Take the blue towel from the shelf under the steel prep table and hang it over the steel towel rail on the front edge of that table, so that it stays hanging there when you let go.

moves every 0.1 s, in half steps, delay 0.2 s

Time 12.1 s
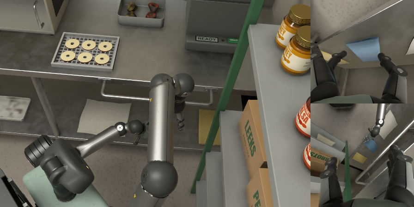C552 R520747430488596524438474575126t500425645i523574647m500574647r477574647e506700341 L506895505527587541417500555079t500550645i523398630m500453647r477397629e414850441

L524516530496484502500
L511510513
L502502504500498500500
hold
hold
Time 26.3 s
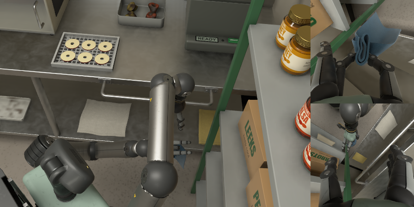C552 R520746430488596524438474575126t500425645i523574647m500574647r477574647e505699341 L531828438558569542419550530004t500512644i523416643m500491646r477423645e432843441

R498466499e502468504 L498466499e498468499
R497460498e502462504 L498460499e498460499
R497456498e500460504 L498454499e501458498
R499450497e491458507 L500448500e505456499
R499446497e488458509 L500446500e509458496
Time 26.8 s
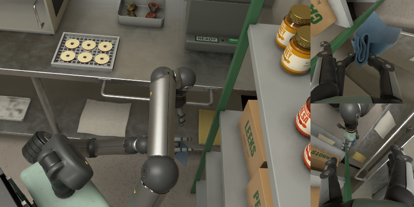C552 R520737430488596524438474574126t500425645i523574647m500574647r477574647e505689341 L531819438559569543419550531004t500512644i523416643m500491646r477423645e432833441

R498452499e494460506 L498452499e504460498
R498460499e501460503 L499458497e500460500
R499458497e501460503 L499458497e500460500
R499456497e500460504 L498456499e501458498
R498460499e502460504 L498458499e498460499
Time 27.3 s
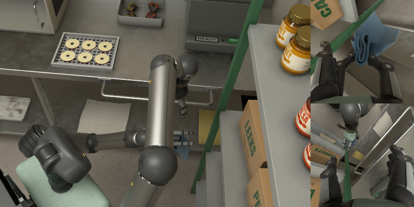C552 R520725430488596523438474575126t500425645i523574647m500574647r477574647e504678341 L531806438559569543419550531004t500512644i523416643m500491646r477423645e433822440

R498460499e502460504 L498458499e500458500
R498456499e500460504 L498458499e500458500
R498456499e502460504 L499458497e500458500
R498458496e502460504 L499456497e501458498
R499458497e502460504 L500458500e500460500
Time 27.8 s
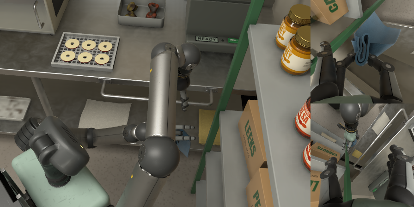C552 R520713430488596524438474575126t500425645i523574647m500574647r477574647e504666341 L531795438559569543419550531004t500512644i523416643m500491646r477423645e433811441

R498456499e498460503 L500454500e501458498
R498458499e500460504 L498458499e501460498
R498458496e502460504 L498458499e500460500
R499458497e503460502 L498458499e498458499
R498456499e500458504 L499454497e501458498
